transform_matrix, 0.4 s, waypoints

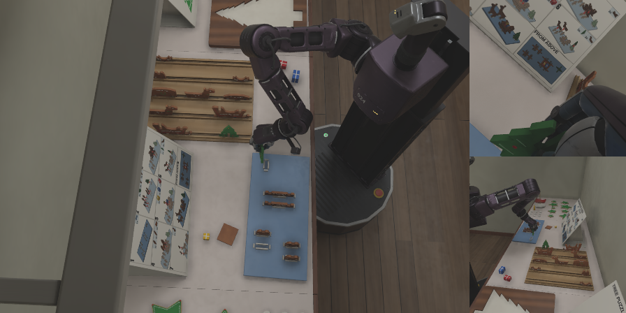R 424 -130 120, 4 -1 -100, 78 -62 4, 4, tips 12 30 104, 20 46 105, 5 48 104, -8 36 47, -18 35 43. Base. Camera 843 269 1485, -23 -29 -93, -80 60 0
matrix: 0.618 0.785 0.037 0.424 0.786 -0.618 -0.014 -0.130 0.012 0.038 -0.999 0.120; gripper: 0.004; thumb: 0.012 0.030 0.104; index: 0.020 0.046 0.105; middle: 0.005 0.048 0.104; ring: -0.008 0.036 0.047; little: -0.018 0.035 0.043
base: 0.000 0.000 0.000

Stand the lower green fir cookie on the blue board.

matrix: 0.734 0.678 0.034 0.416 0.679 -0.734 -0.019 -0.101 0.012 0.037 -0.999 0.077; gripper: 0.000; thumb: 0.014 0.039 0.101; index: 0.018 0.040 0.103; middle: 0.005 0.044 0.103; ring: -0.008 0.037 0.047; little: -0.018 0.034 0.043
